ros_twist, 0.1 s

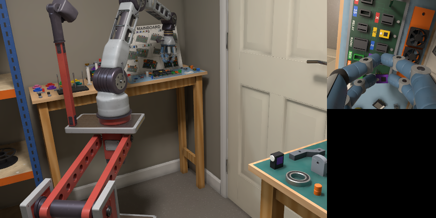R 858 -193 934, -9 7 -99, 68 74 0, 0, tips 18 -7 146, 18 6 146, -18 17 147, -18 -16 147. Base. Camera -1076 -506 1272, 93 17 -32, 16 -98 -6

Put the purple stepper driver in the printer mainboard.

twist: {linear: {x: -0.028, y: 0.015, z: -0.073}, angular: {x: 0.07, y: -0.01, z: -0.61}}
gripper: {position: 0.000}
thumb: {thumb_x: 0.000, thumb_y: 0.000, thumb_z: 0.000}
index: {index_x: 0.000, index_y: 0.000, index_z: 0.000}
middle: {middle_x: 0.000, middle_y: 0.000, middle_z: 0.000}
ring: {ring_x: 0.000, ring_y: 0.000, ring_z: 0.000}
cmd_vel: {linear: {x: 0.000, y: 0.000}, angular: {z: 0.00}}
